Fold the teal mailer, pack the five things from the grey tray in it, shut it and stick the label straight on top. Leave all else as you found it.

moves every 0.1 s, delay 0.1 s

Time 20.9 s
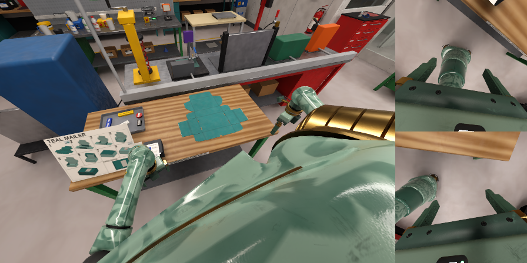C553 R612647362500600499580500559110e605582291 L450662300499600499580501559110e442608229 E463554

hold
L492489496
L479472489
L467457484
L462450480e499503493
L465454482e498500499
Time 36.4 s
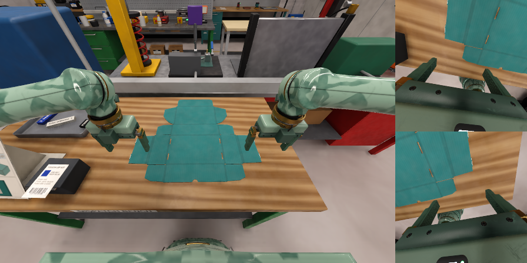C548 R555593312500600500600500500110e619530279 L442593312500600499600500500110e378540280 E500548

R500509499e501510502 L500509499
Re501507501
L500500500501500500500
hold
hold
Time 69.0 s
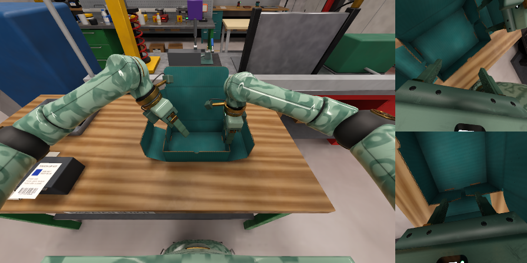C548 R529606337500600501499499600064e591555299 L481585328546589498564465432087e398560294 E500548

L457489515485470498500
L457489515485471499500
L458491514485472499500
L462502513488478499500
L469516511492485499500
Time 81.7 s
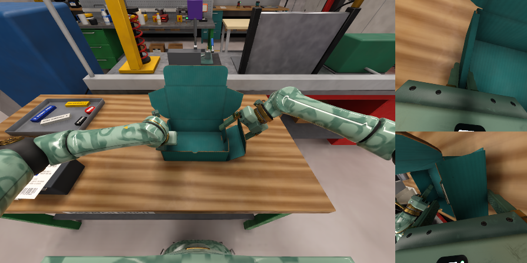C548 R532606338436577501577564499110e613558282 L465620341498587549600503499011e398567291 E500548

R489488501500500509500
R489490500500500509500
R489491500500500509500
R489492500500500509500
R488494501500500509500
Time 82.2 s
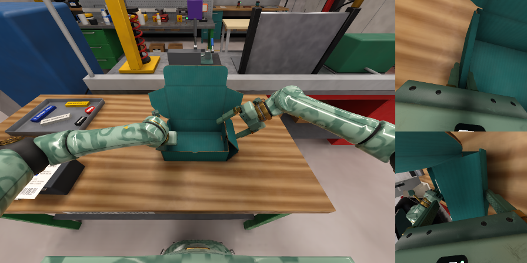C548 R526599338424565502565576499110e613560281 L465620341498587549600503499011e398567291 E500548

R489496501500500508494
R495503500
R502508500500500500476
R505512500500500495500
R504511501500500490483
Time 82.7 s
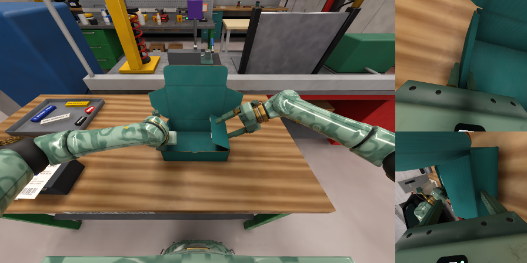C548 R523598338418557502557582499090e613563280 L465620341498587549600503499011e398567291 E500548

R502512500500500486500
R501512500500500483490
R500513501500500480500
R498512501500500479500
R499512501499501481500
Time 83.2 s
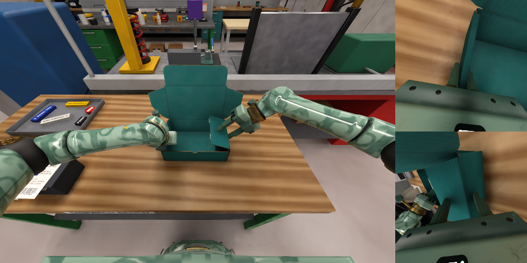C548 R524604338436576501576564499054e610558285 L465620341498587549600503499011e398567291 E500548

R500513500499501482494
R502513501500500485500
R502513501500500486492
R504511500500500483500
R504509500500500479489
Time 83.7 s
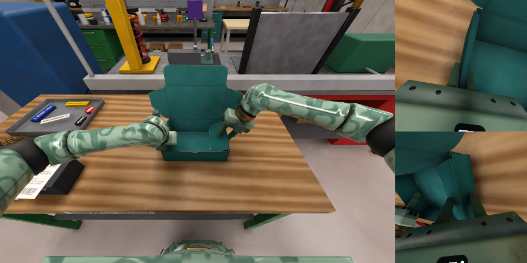C548 R525611338461592501592539498041e602553293 L465620341498587549600503499011e398567291 E500548

R505506501500500478500
R504504501501500479492
R505505502507501485500
R504507503513501492497
R505509503517500496500
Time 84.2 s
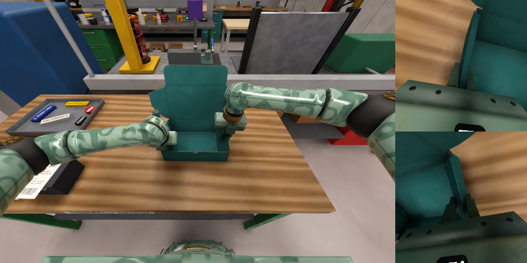C548 R526613338493600502600507498023e591545300 L465620341498587549600503499011e398567291 E500548

R505511504518500496500
R505510503518500496500
R505508503518500496500
R506508503518500496500
R505508503516501496495
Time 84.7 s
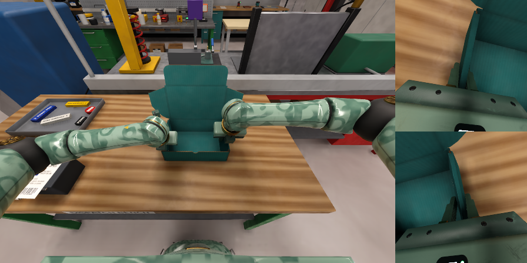C548 R527616340501593536600500499021e594547298 L465620341497587549600503500011e399568291 E500548

R504508502510501497500
R504508501504500498497
R504508501
R503509501499500499497
R503508501
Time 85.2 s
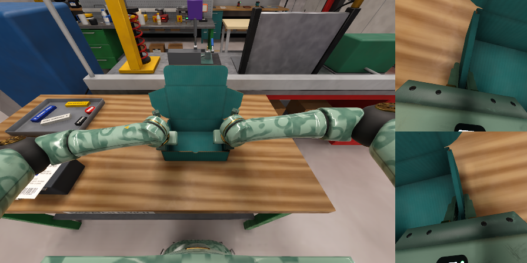C548 R528618340503586551600497498015e594551298 L465620341497587549600503500011e399568291 E500548

R503508501
R503509500
R503509501
R502510501
R502511501
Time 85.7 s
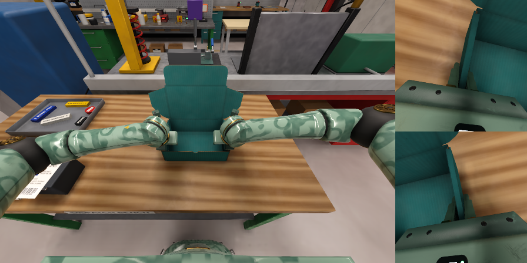C548 R528619340503586550600497499014e594551298 L465620341497587549600503500011e399568291 E500548

R502512501
hold
hold
R502511501501500499493
R502511502502500499493
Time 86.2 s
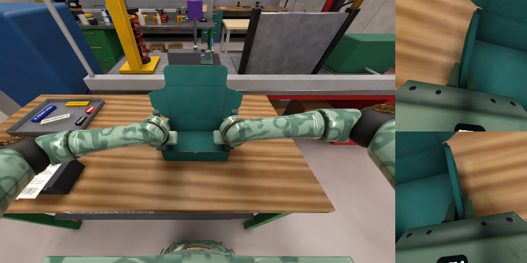C548 R528620340504587549600497498013e594551298 L465620341497587549600503500011e399568292 E500548

R502511502502500500493
hold
hold
hold
R502510501502501497495
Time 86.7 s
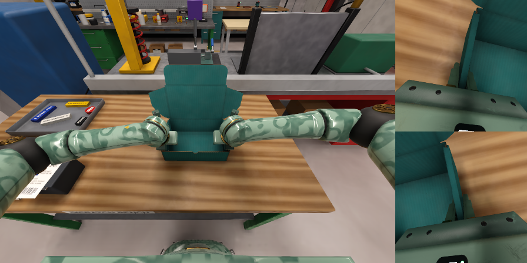C548 R528620340502587549600499499009e595551298 L465620341497587549600503500011e398568292 E500548

R502510501502501497495
hold
hold
R502511502502501497509
hold
R502512502
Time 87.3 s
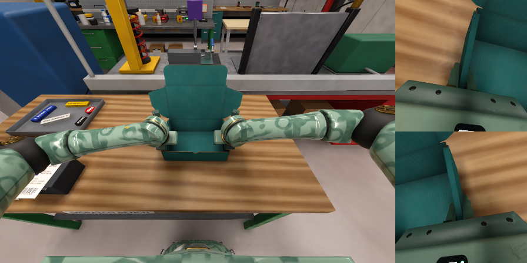C548 R528620340502587549600498499010e595552298 L465620341497587549600503500011e398568292 E500548

R501512501502501498509
hold
R501512501
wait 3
R501505501501501498514 L500502501501500500514
R501498501501501498520 L500497500501500500519
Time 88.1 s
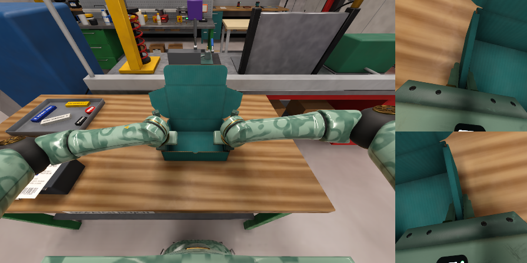C548 R528621340503587549600498499010e594552298 L465620341497587549600503500011e398568292 E500548

R501492499 L500492498
R500487494 L500487494
R499474485502500500500e504482500 L501476485
R499462477e505473500 L501464478
R501453471 L500455473
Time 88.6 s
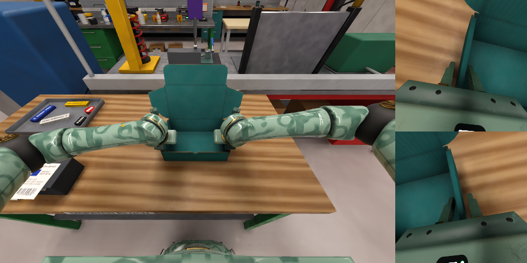C548 R528614337504587550600496498030e595548297 L465614337497587550600503500030e397565291 E500548

R507452467 L496453470499500501505
R525462467 L482460466494500500500
R543476469498500500504 L466472464487500500512
R552486476493500500500 L455481463481500500500
R555491482488500500508 L452485463478500499515
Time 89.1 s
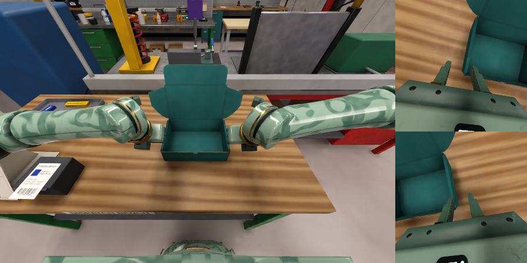C548 R538594322504586550600497498034e607534290 L458594322498590543600503499047e388551289 E500548

R557493481485501501500 L451487463477500498500
R560493475484501501511 L451487464477499499508
R561492467483500501500 L459488469480499499500
R560492462483500501511 L470491477484500499500
R557492458483500501500 L484495487
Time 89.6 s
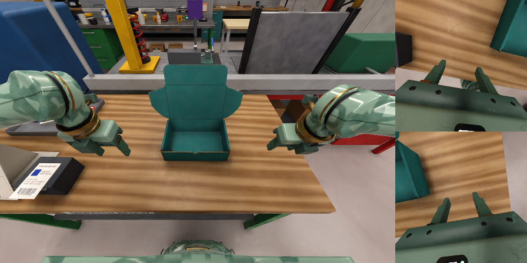C548 R568590309502596528600498499053e630534260 L434587304500600508600500499070e370541268 E500548

R554493457483501501506 L493498495496500500500
R545493465485501501500
R534495477488500501500
R520497488
hold
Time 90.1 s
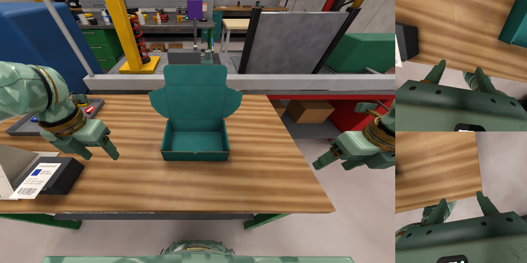C548 R592586291500600503600500499070e637538233 L430585301500600500600500499070e368540265 E500548

hold
hold
R500499500
R501494500e500492501 L500494499e501494500
R501486499e500483500 L500486499e501484498
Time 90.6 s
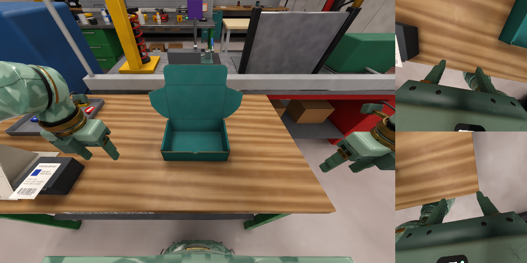C548 R594586290500600501600500499070e637539232 L430586301500600500600500499070e368540265 E500548

R500478498e500476499 L500478499501500500500e501475497
R500474499e500474500 L500474499e502472497
R500473500e499475501 L500473499e502471497
R500475500e499477501 L500475500e502473498
R500480500e499479501 L500481500e502476498
